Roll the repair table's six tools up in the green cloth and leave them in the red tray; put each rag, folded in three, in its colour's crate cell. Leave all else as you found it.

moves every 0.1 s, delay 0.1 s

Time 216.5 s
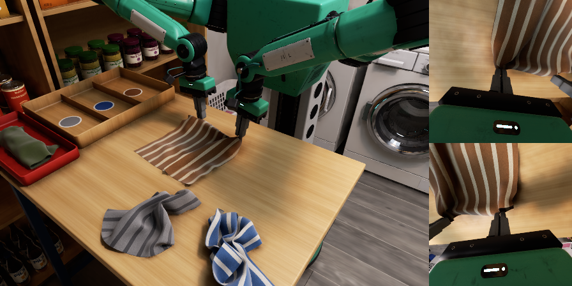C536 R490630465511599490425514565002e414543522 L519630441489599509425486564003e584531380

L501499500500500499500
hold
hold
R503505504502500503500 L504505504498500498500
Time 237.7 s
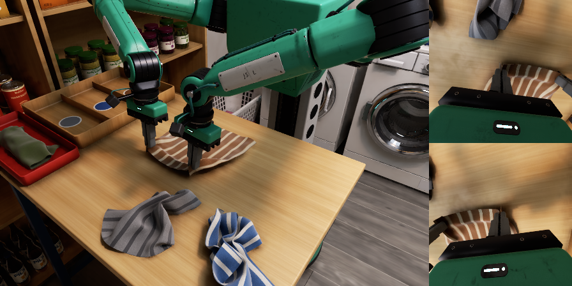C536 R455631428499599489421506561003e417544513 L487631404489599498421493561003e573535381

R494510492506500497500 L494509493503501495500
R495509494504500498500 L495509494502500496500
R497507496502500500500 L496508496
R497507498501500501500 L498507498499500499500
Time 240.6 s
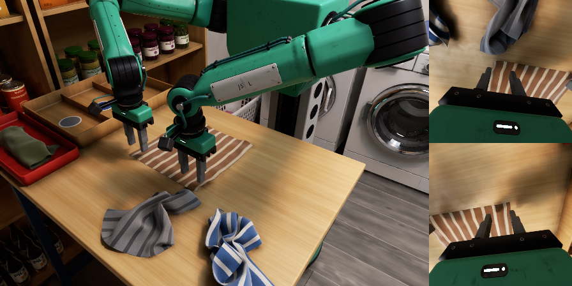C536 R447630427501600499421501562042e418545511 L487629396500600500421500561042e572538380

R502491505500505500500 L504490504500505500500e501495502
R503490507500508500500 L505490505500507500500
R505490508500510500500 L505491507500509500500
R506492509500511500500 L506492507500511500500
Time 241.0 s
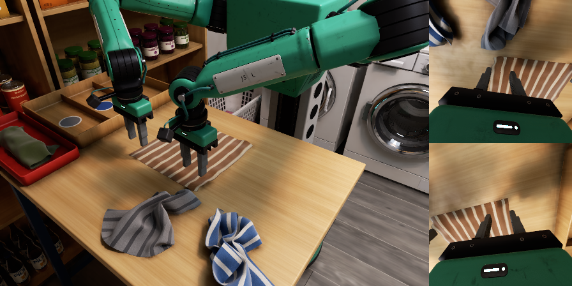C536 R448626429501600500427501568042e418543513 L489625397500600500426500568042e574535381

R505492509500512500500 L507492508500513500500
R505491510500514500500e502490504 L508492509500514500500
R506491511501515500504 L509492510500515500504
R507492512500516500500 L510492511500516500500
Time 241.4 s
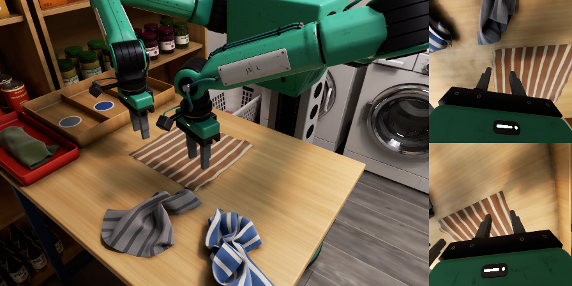C536 R450622432501600499441501581042e418539516 L491622401500600500441500581042e577535380

R507493513500516500500 L509492512500517500500e504497500
R507493514500517500500 L509492512500517500500e504496500
R507493514500518500505 L510492511500518500500
R507493514500519500505 L511493511500519500500
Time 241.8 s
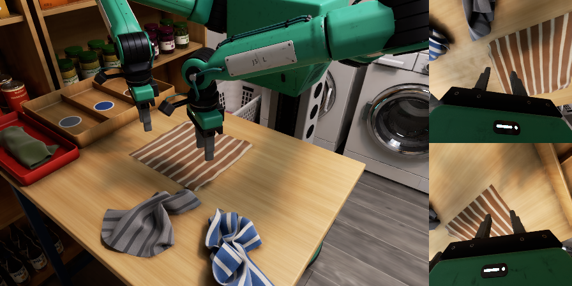C536 R453619438501600500463501593042e418535520 L495619406500600500463500593046e580533380

R508493514501519500497 L511494510500519500503
R508494515501519500500 L510494510500518500500
R507494515500519500500 L510494511500518500500e504499500
R508494515500518500500 L510494512500519500496
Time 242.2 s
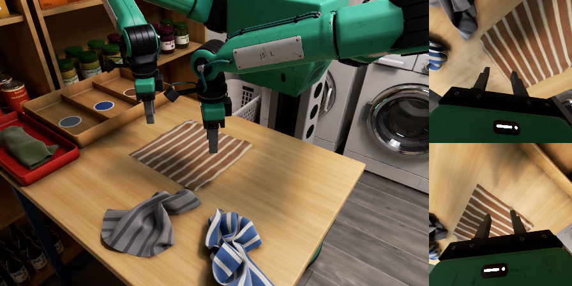C536 R455616444500600500492500600044e418531524 L500616410500600500491500600049e583533379

R509494515500518500500e503490507 L510495512500518500500
R509495514500518500500e503490507 L510496511500517500500
R508495513500517500504e503492507 L510496510500517500500
R507496513500516500500e502494506 L509496510500517500500
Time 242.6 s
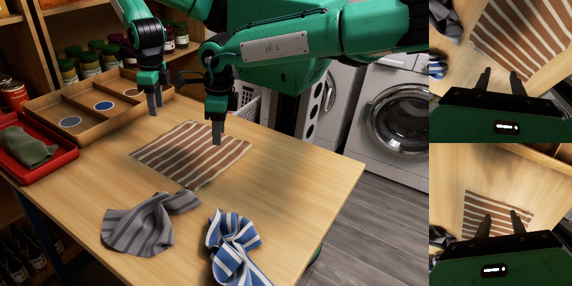C536 R459614450500600499520501598044e419527528 L504614415500600500519500598045e586533379

R506495512500515500497e502494506 L508497509500515500500
R506495511500514499500e502494506 L508497509500514499500
R505496510500513499500 L508496508500513500500
R504497509501511500500 L507496507500511500500
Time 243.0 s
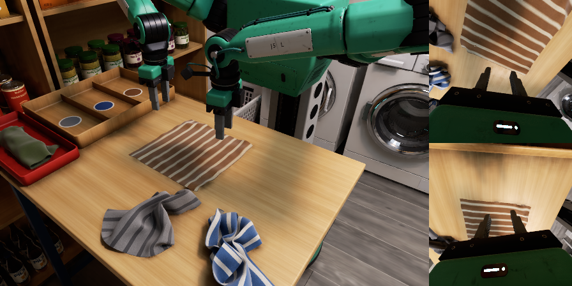C536 R461613456501600499543500590045e420523532 L507613419500600500542500591045e587533379

R504497508501510500500 L506497506500510500504
R504497506500508500500 L505497505500508500500
R503497505500506500500 L504498504500506500497
L502498503500504500500
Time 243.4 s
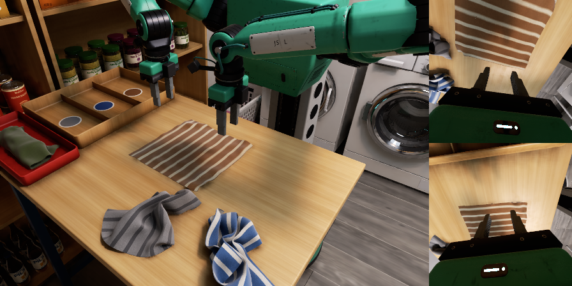C536 R463612459501600500556500583045e421522534 L509612421500600500556500583049e589533378

R501499502500501500500
hold
hold
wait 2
R507511498 L502512503
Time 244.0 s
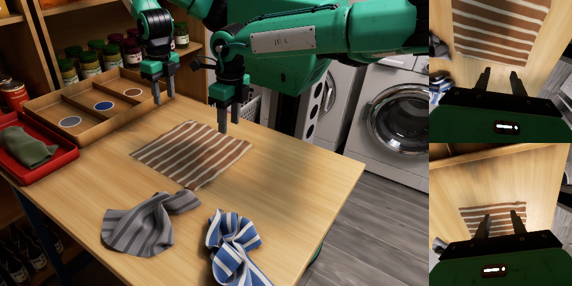C536 R463611460501600500559499581045e421521535 L510611422500600500559500581046e589533378

R513524495500501500500 L503525506500501500500e491509498
R516533492500502500500 L502533506500502500500e488513497
R516534492500502500500 L502534506500502500500e487516496
R514532494500502500500 L503532506500502500500e489516496
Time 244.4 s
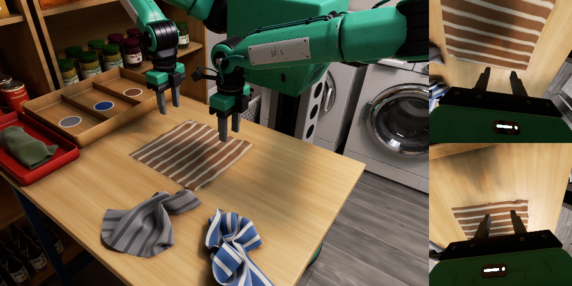C536 R467620457501600500560499580045e421524527 L510621424500600500560500580046e585537377

R509527497 L503526505e491514497
R504522500 L502520503e493512498
R502517501 L501516502e495510498
R501513502 L501512501e495509499
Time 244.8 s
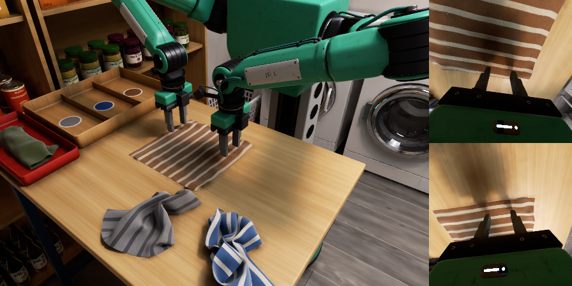C536 R471633455501600500561499579045e422529517 L511633425500600501561499579046e581543376

R501509501e496511497 L501509501e497506498
R501505501e496510498
Re498506499
L500500500
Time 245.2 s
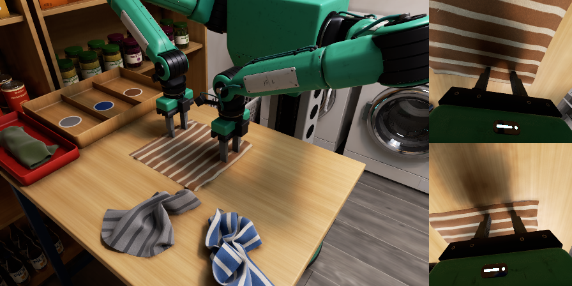C536 R472637456501600500561500579046e421532515 L511637426500600500561500579046e580545376

R500501501500500500500 L500500500
hold
R500502501 L500501501
R500502501500500501500
L500502500
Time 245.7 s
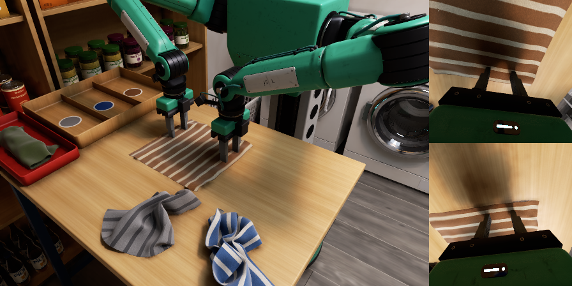C536 R472637456500600500561500579045e421532515 L511637426500600500561500579046e580545376

R500503501 L500502500500500501500
hold
R500502501500500500497 L500503500500500500496
hold
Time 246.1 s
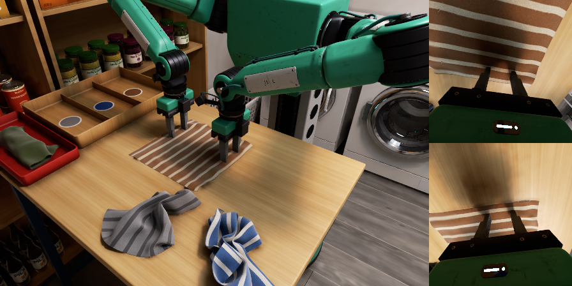C536 R472637456500600500561500579045e421532515 L511637426500600500561500579046e580545376

R499502500500500500492 L500502499500500500493
L499502499
R499503499499500500496 L499502499500500500496
hold
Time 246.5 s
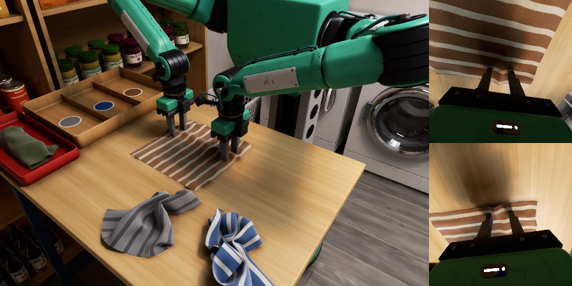C536 R472637456500600500561500579034e421532515 L511637425500600500561500579034e580545376

R499502499500500500496 L499502499500500500496
R498502499 L499503498
R498502499500500500496 L499503499500500500496
R498503499 L500502499
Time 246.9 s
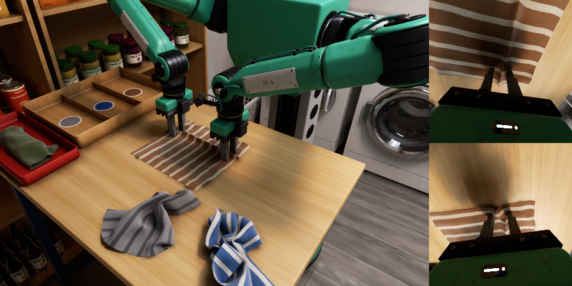C536 R471637455500600500561500579026e421532515 L510637425500600500561500579026e580545376

R499503499499500500495 L500502499500500500495
R499502499 L499503499
R499502499500500500496 L499503499500500501496
R498502499
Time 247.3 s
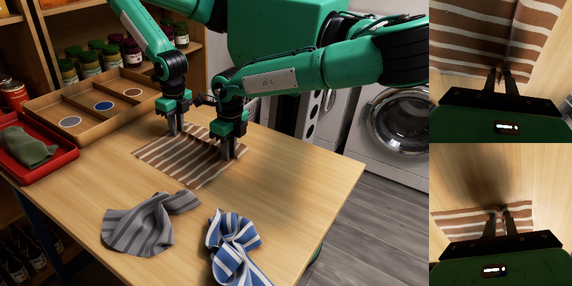C536 R471637455500600500561500579017e421533515 L510637424500600500561500579017e580545376

R498503499500500500496 L500502499500500500496
R498503499 L499502498
R499502499500500500496 L499503499500500500497
R499502499 L499503499
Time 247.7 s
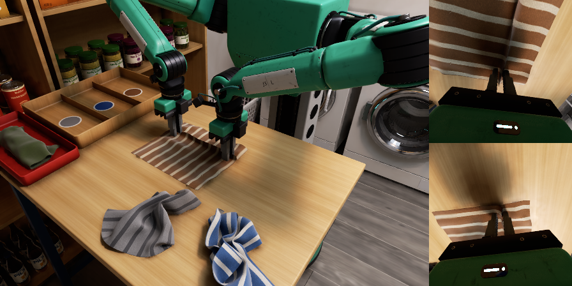C536 R470637454500600500561500579009e421533515 L510637424500600500561500579010e580545376

R499503499500500500497 L500503499500500500497
R499503499 L499503499
R499502499 L499502498500500500495
R498502499
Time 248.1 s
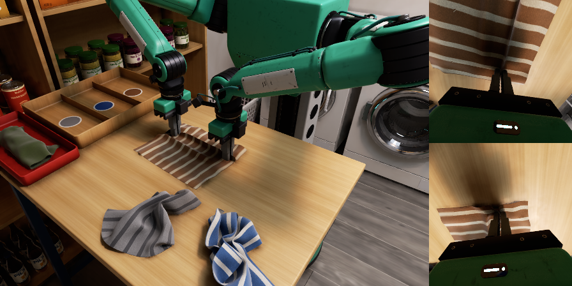C536 R470637454500600500561500579004e421533515 L509637423500600500561500579002e580546376

L500503499
R499503500 L500503499
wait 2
R499501500 L500501500
R499500500 L500499500
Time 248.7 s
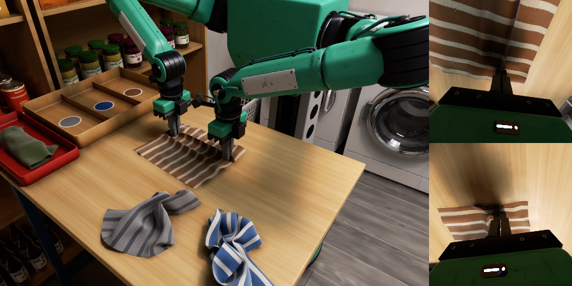C536 R470637453500600500561500579004e421533515 L509637423500600500561500579002e580546375

R499497500 L500496500
R499492500 L500492500
R498486499499500501500 L499486499
R497481497 L497481497499500501500
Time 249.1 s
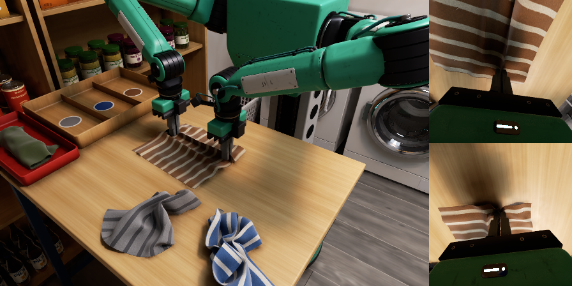C536 R469636453500600500561500579004e421533515 L509636422500600500561500579002e580545376

R496476495499500501500 L496477495
R495472495499501501500 L495474494
R494471494e503487509 L495471493499500501500e506486504
R495471495499500501500 L495469493e506483505
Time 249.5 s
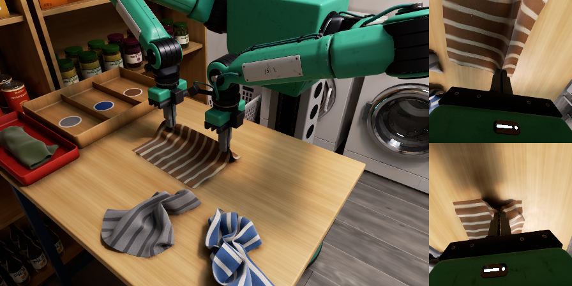C536 R467626451499600499562502579004e421528519 L507626420499600499561501579002e583541376

R497470497 L496470495499500501500
R498469498499500501500 L498471497
R499469499499500501500 L499470498499500501500
R500468500499500501500 L499467498
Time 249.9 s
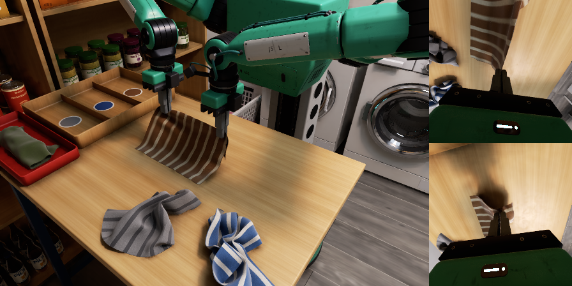C536 R465613449498600497562504579004e423522524 L505613418497600498561503579002e587534378

R500466501499500501500e506487510 L500465500498500501500e506485506
R500463500499500501500e507485510 L500463500e506483507
R500463500499500501500 L500462501e506484507
R500465500499500502500 L500464501499500501500
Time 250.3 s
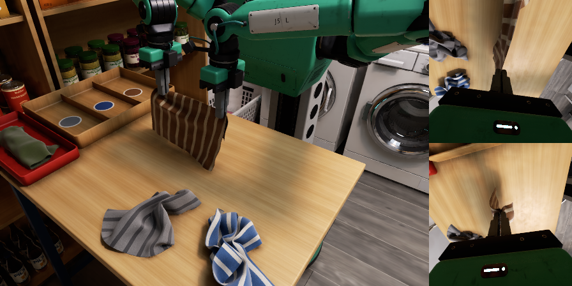C536 R465598448496600495562506579004e425516530 L505598417496600496561506579002e590528381

R500468500 L500467500
R501470499499500501500 L500470500499500501500
R500476500 L500476500
R499481501 L500482501499500500500
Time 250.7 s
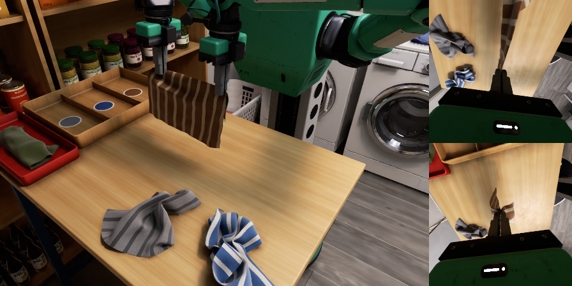C536 R465583448495600494561508579004e427512533 L504583417494600495561508579002e593522383

R499489502 L500490501e500494503
hold
hold
hold
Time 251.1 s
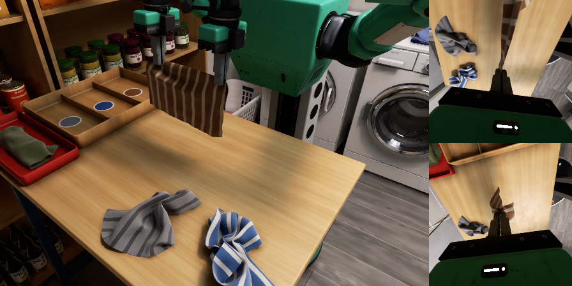C536 R464578448494600494561508579004e428511535 L504578417494600494561508579002e593520385

hold
hold
hold
B500500497
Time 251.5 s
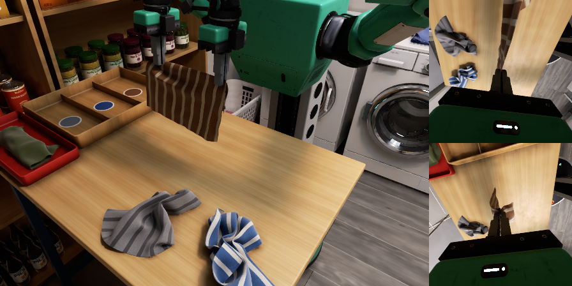C536 R464578448494600494561508579004e428511535 L504578417494600494561508579002e593520385

B498502490
B496504479
B495505467
B493507457
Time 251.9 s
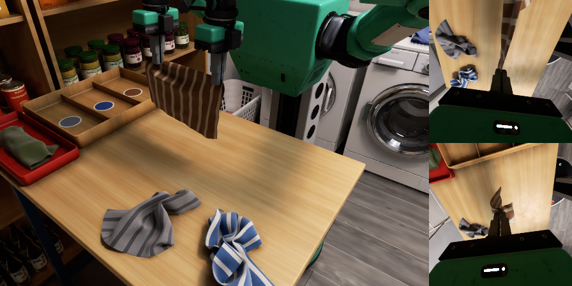C536 R463579451494600494564508576004e430511539 L502579419494600494564508577002e590520384

B491509448
B490510440
B490511434
B489513428
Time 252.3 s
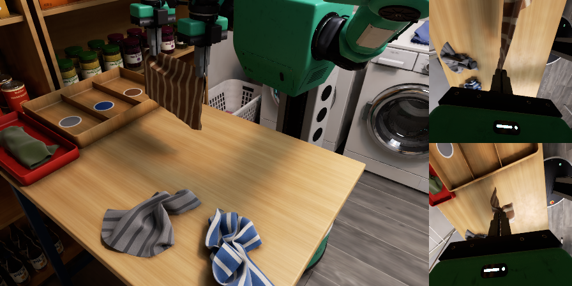C536 R458578468493600495575508566004e439511560 L491578430493600495575508566002e573520382

B488513424
R501499500500500501500 B488513422
B488513423
B489513425
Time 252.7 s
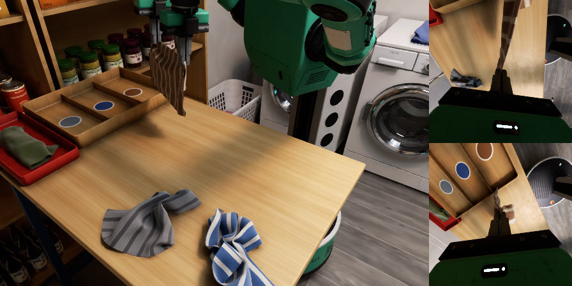C536 R456578494492600496588509547003e458511588 L479578449493600497588508547002e548520384

B489512429
B489511434
B490510440
B492509449
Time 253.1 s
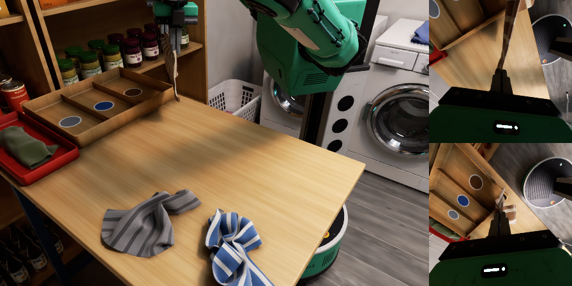C536 R459579518491600498596509526003e482511609 L472579469492600498596508527002e525520391

B494507458
B495505469
B497504480
B498502490
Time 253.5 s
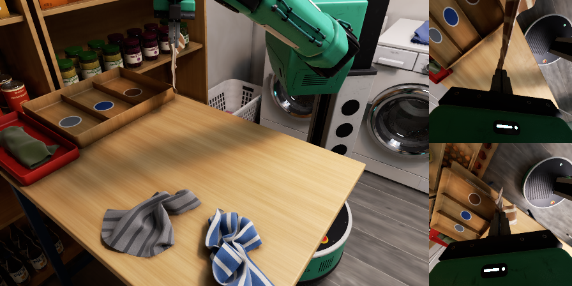C536 R464578532491600499599509514003e498511620 L470578482492600499599508514002e512520397

hold
hold
hold
hold
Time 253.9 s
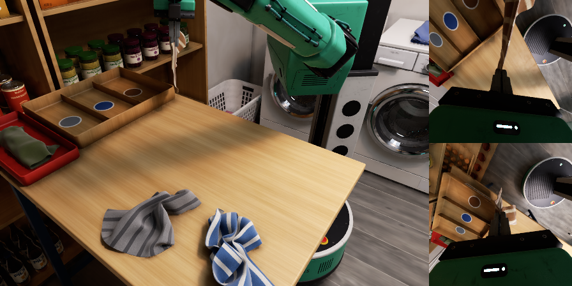C536 R465578534491600500599509512003e501511621 L470578484492600500599508512002e510520398

hold
hold
hold
hold
